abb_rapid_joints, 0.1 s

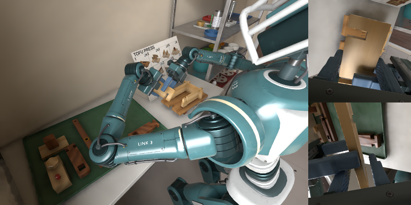R joints 76 24 -70 105 -85 63 -109, 403 88 996, -7 71 -70, 5 -70 -71, 34. L joints 58 50 -47 114 -80 75 61, 427 99 996, 6 -70 -71, 7 -71 70, 59. Torso joints 350. Base. Camera -54 525 1448, 59 -48 -64, -61 -79 3
T_ROB_R: MoveAbsJ [75.6,23.9,-70.3,104.9,-85.2,63.1,-108.8], vmax, fine, tool0;
T_ROB_R: g_MoveTo 34.3;
T_ROB_L: MoveAbsJ [58.3,49.8,-46.6,113.9,-79.6,74.9,60.7], vmax, fine, tool0;
T_ROB_L: g_MoveTo 58.8;
Set_torso [350.2];
Set_base [0.0,0.0,0.0];

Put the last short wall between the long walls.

T_ROB_R: g_MoveTo 0.3;
T_ROB_L: MoveAbsJ [58.3,49.8,-46.6,113.8,-79.5,74.9,60.7], vmax, fine, tool0;
T_ROB_L: g_MoveTo 48.8;
Set_base [-0.2,0.1,0.0];
